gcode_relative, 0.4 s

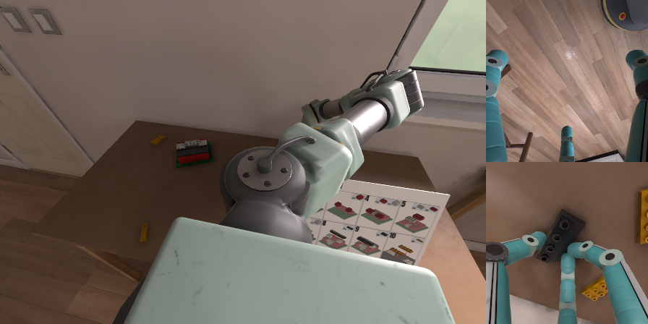R -75 -701 778, 0 0 -100, 100 6 0, 20, tips 0 -36 146, 7 6 146, -7 6 145. L 51 607 1086, 0 0 -100, 0 -100 0, 142, tips 0 82 147, 71 -41 147, -71 -41 147. Base. Head -78 47. Camera 38 -78 1402, 14 -66 -73, -98 -21 0

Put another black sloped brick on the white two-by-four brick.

T1 G91 G1 X0.3 Y0.4 Z22.7 A0.0 B0.0 C0.0 S5.2
T2 G91 G1 X0.0 Y-0.3 Z0.2
